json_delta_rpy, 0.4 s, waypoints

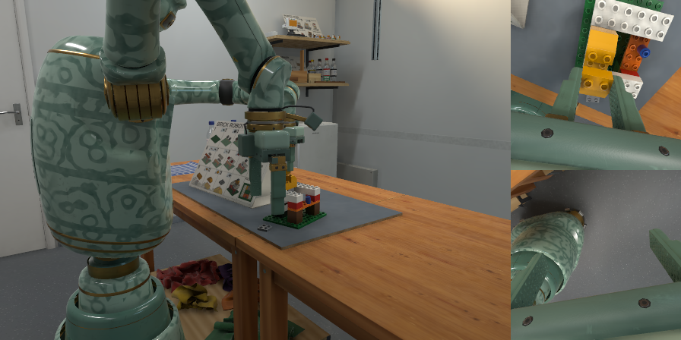R 294 -373 205, 0 0 -100, 0 -100 0, 110. L 499 60 168, 0 -1 -100, 54 -84 1, 30. Base. Camera 91 -982 386, 28 94 -20, 96 -29 -1

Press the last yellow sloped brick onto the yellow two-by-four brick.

{"right": {"position": {"x": -0.3, "y": 0.6, "z": 0.3}}, "left": {"position": {"x": -0.1, "y": -0.1, "z": -12.4}, "rotation": {"roll": 0.0, "pitch": 0.0, "yaw": -0.8}, "grip": 0.19}, "base": {"forward": 0.2, "left": -0.3, "turn_left": 0.0}}
